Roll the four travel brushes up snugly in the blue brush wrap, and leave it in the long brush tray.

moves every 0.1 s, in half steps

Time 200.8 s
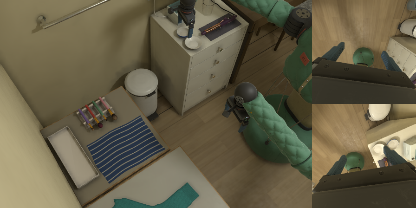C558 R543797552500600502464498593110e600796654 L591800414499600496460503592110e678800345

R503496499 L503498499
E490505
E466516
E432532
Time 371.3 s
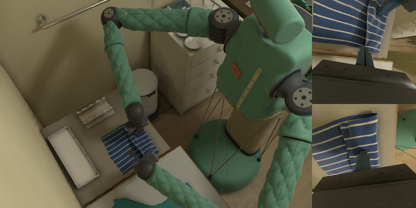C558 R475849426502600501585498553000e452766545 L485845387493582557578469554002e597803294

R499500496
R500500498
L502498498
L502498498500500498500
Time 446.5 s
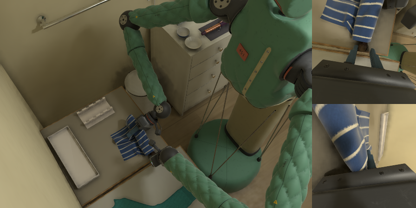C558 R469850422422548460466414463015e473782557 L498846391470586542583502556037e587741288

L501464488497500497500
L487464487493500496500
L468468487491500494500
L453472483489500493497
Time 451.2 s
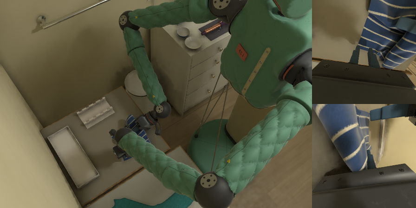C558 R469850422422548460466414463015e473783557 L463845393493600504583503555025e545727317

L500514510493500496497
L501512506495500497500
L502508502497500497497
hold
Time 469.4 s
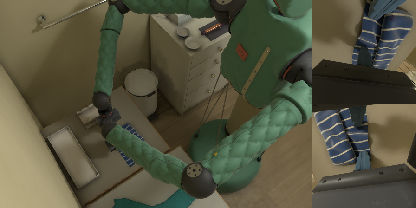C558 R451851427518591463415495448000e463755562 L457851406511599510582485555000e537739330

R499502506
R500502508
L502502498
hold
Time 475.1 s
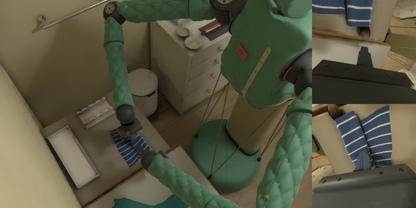C558 R476848415510598482415499448000e457757544 L502846383514592536578468553000e578738292

R502500500 L502504502496502499500
L503506505492502500500
L501506504490502500500
L501506504490502500500
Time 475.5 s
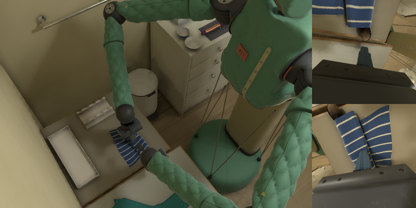C558 R475848415509598482415499448000e457757544 L501848384515594530579470554000e574737294

L501506504490504500500
L501506504490504500500
R504500499 L501506504492502500500
L501506506493502503500
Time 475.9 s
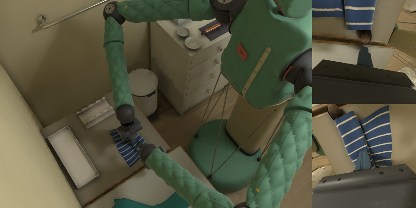C558 R476848415509598482415499448000e457757544 L501850386515596524580474554000e570736297

L501504506
L499502506496500501500
L499502504496500501500
L499500504
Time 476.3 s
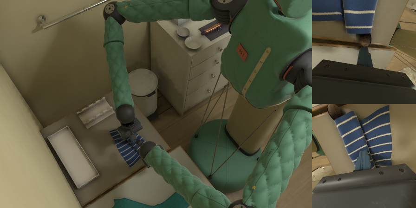C558 R476848415509598482415499448000e457757544 L500851387515597521581476554000e567736298

L499500504
L499498506e488504509
L499498506
L501496506
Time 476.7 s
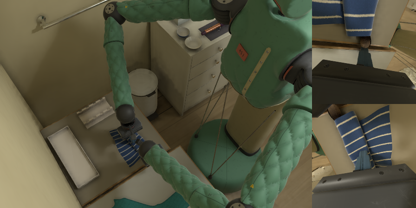C558 R476848415509598482415499448000e457757544 L499851388515597520581476554000e566736299

L501496506
L499496506
L499498506
L499498506
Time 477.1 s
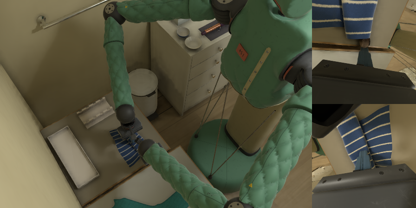C558 R476848415509598482415499448000e457757544 L499851390515597520581476554000e565736300

L499498506
L499498506
L501498506
L499498506
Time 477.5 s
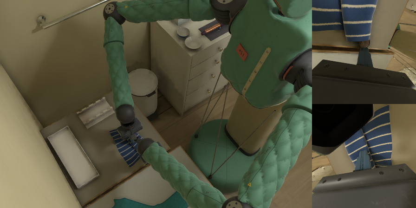C558 R476848415509598482415499448000e457757544 L498851391515597521581476554000e564736301

hold
hold
L502496500
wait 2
L502498502
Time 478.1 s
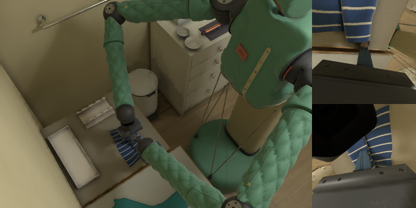C558 R476848415509598482415499448000e457757544 L498851391515597521581476554000e563737301

L499498504
L499498506
L499498506
L497496505
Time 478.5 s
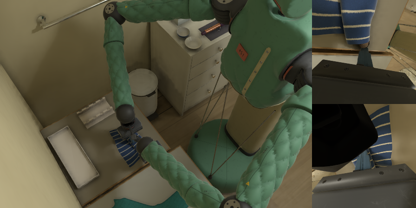C558 R476848415509598482415499448000e457757544 L497851392515597521581476554000e563737302

L497496503
L499498504
L499498504
L499496504
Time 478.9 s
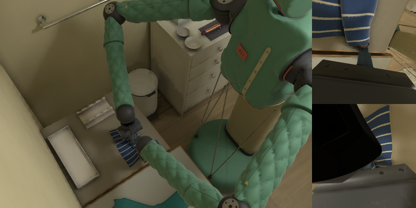C558 R476848415509598482415499448000e457757544 L496851393515597521581476554000e562737303

L499496504
L499498506
hold
L501498504
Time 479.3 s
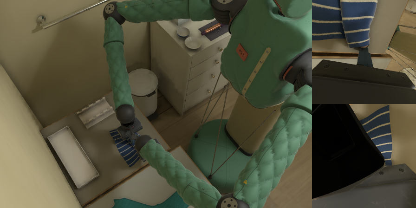C558 R476848415509598482415499448000e457757544 L495851394515597521581476554000e561738304

hold
hold
hold
R502498500
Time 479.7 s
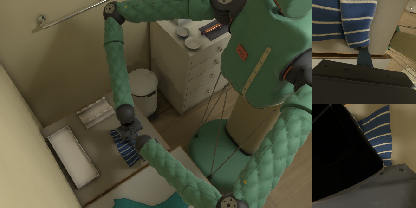C558 R476848415509598482415499448000e457757544 L495851395515597521581476554000e561738304

R502492500502500498500 L505494495
R502486500503500497500 L508490492501500504500e505496495
R498480498506498493500 L509482490501498506500
R494478499510498490500 L505474489500498508500
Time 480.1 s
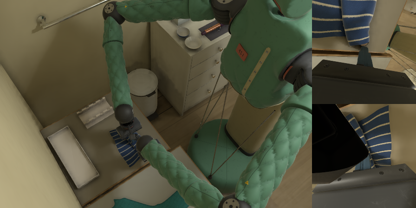C558 R475846415512598484415502448000e456756543 L496849393512597521581478555000e562735302

R491486496518498486500 L497462493496500516500
R483494494522498483500 L486454497492500525500
R476496490525498479500 L478454499489500528500
R467496490528498478500 L473466502488498526500e486470507
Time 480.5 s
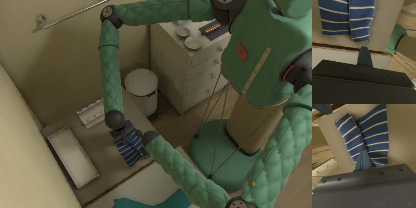C558 R472844414523597497417518448000e454755535 L494841393499599517583491555000e564729299

R466496488528498478500 L465478510486498524500
R466496488526496477500 L460488515485500521500
R470500489526496477500e495508415 L455494525483500519500
R475508492526496477500 L453496528483500519500
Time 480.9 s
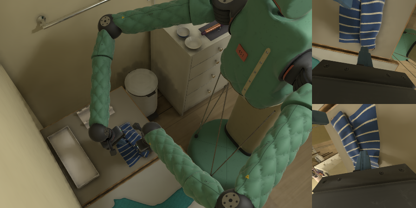C558 R464844411540590517423543452000e452756520 L486836395482598507582511556000e557725305

R483516494526494477500 L452498530484500517500
R489520495523494479500 L454498531486498515500
R495516497515496487500 L456500531487498511500e452508550
R500514498508498492500 L456504533488498509500e448510558
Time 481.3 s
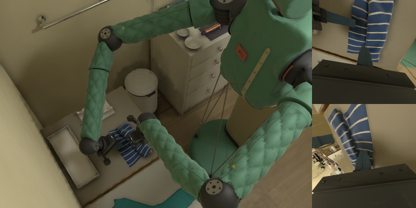C558 R459848410554577534434564460000e454760506 L474836403470595494580528554000e547726315

R502508500503500497500 L458508533488498508500
R502504500 L460512532488498508500
R500498500500500500500 L466512525488498508500
L476512517488498506500
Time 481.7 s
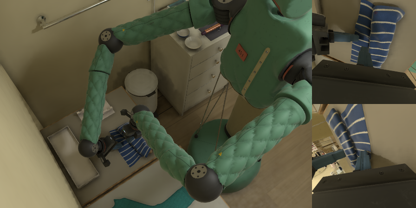C558 R459850410556575535436566460000e454761505 L465839410466593485577537552000e538728326

L483516511
L490518506496500501500
L495516503
L499510504
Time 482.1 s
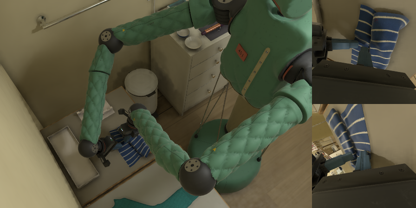C558 R459850409556575535436566460000e454761505 L462843412465592481577540551000e535731331

L500504500500498500500
hold
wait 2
R502498498
R502500498
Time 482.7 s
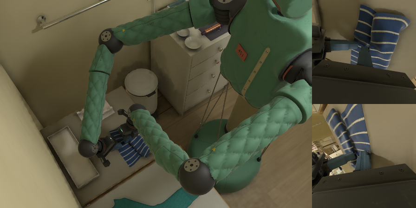C558 R459850409556575535436566460000e454761505 L462844412465592481576539551000e535732331

hold
R504502501
hold
hold
hold
hold
R504500501
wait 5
L504500501e496504507
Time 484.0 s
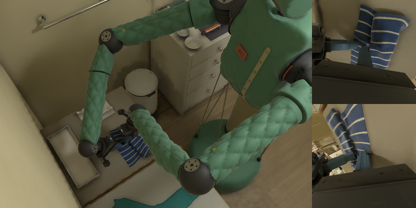C558 R459850410556575535436566460000e454761505 L462844412465592481576539551000e535732331

L504504501
L504506499
R502502498 L506508499500500498500
L504506499
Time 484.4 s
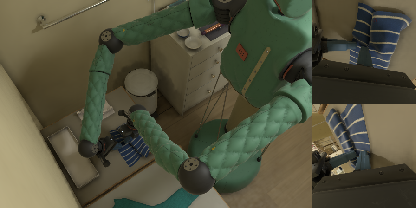C558 R459850409556575535436566460000e454761504 L462846412466592481576539552000e534732332

L502508500
L504508501502500498500
L508504502
L507500504503500497500
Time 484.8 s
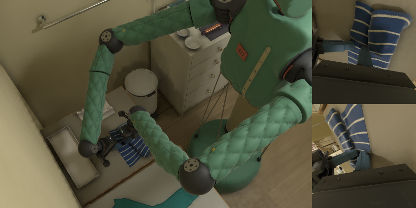C558 R459850409556575535436566460000e454761504 L463847412467593482577538552000e535734332

R504500501 L509498506503500495500
L509498506503500495500
L511498505503500495500
L511498505503500495500
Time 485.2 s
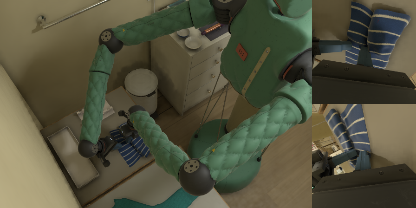C558 R459850409556575535436566460000e454761504 L464848414471594485578533553000e535734332

L511498505503500495500
L509498504503500495500
L511498505506500493500
L512496503505500495500
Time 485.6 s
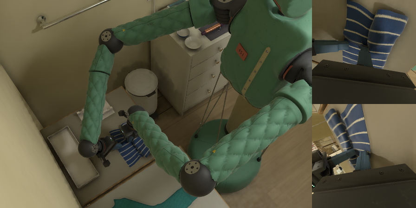C558 R459850409556575535436566460000e454761504 L466848415475596488580527554000e535735331

L510496502503500495500
L509498504
L509498504503500497500
L510498502503500497500e497504503
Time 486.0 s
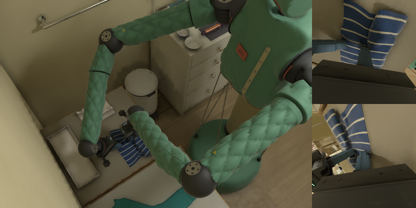C558 R459850409556575535436566460000e454761504 L467848415478597490580524554000e536736330

hold
hold
L504496501
hold
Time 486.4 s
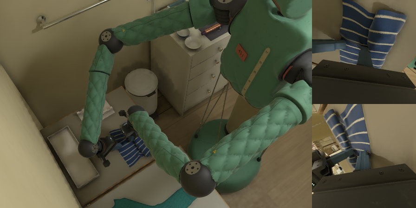C558 R459850409556575535436566460000e454761505 L467848415479597490581523554000e536735330

hold
hold
L500492498
L498486498500500498500
L501480496
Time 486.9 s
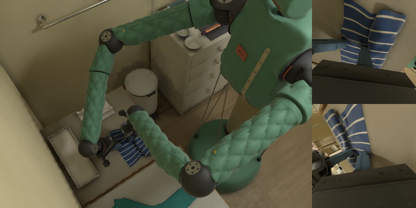C558 R459850409556575535436566460000e454761505 L467847415479597490581523554000e536734330

L503476495503500497514
L510474494503500495508
L516476493506500491514
L522478495506502491500
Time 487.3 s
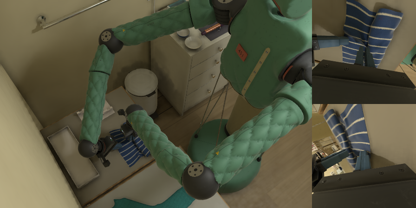C558 R459850409556575535436566460000e454761505 L468843414482598492581519555006e537732327

L524482493506500491536
L530488496506500491500
L533494499506500491540
L534496502504500491529e508508492
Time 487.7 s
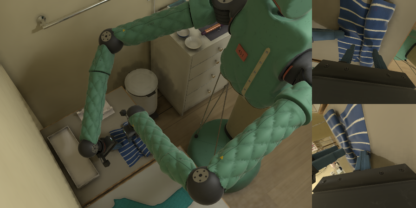C558 R459850409556575535436566460000e454761505 L474840413490599497583510555063e540731323

L534498504504500491515e505508495
L525502506504500493500
L517506506503500495500
L510508502503500497500
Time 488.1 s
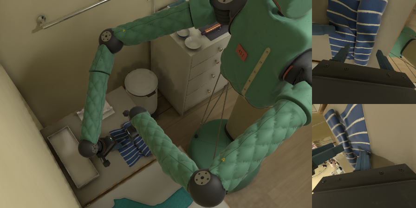C558 R459850409556575535436566460000e454761505 L479841414496600500583504555078e541732322

L508508502
L506504501
L504500501
hold
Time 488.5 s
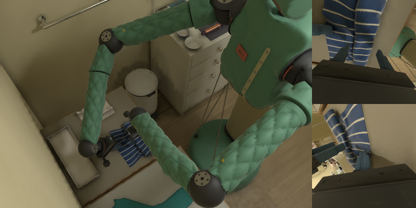C558 R459850409556575535436566460000e454761505 L479843414496600501583503556078e542733322

hold
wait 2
L502500498
L504502499
L504506499
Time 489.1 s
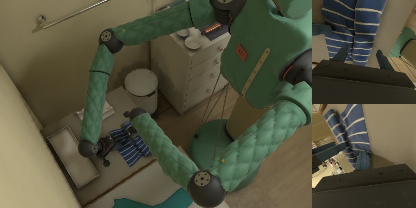C558 R459850409556575535436566460000e454761505 L480844414496600501583503556078e542734322

L502508498
L502508500
L502508500
L502508498
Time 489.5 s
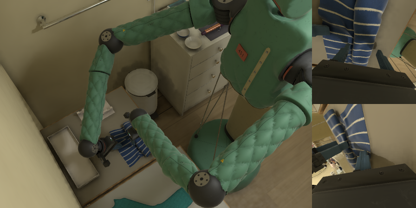C558 R459850409556575535436566460000e454761505 L480846414496600501583503556078e542736322

L504508499
L504508501
L504508501
L502506500
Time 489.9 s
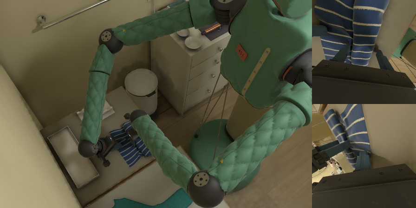C558 R459850409556575535436566460000e454761505 L480849414496600501583503556078e542737323

L502504500
hold
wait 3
L502496498500500500497
L502496498500500500496
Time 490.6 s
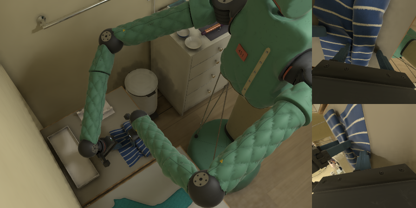C558 R459850409556575535436566460000e454761505 L480849414496600501583503556078e542738323

L502498500500500500508
L502498500500500500497
hold
hold
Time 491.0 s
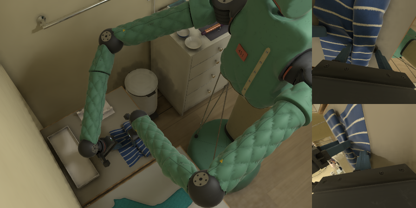C558 R459850409556575535436566460000e454761505 L479849414497600501583502556071e542738323

L502496500500500500497
hold
L502498500500500500497
hold
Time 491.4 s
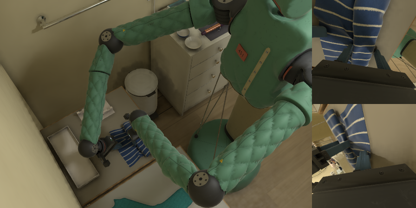C558 R459850409556575535436566460000e454761505 L479849414497600501583502556065e541738323

L504498499500500500497
hold
L502496498500500500497
L504498501
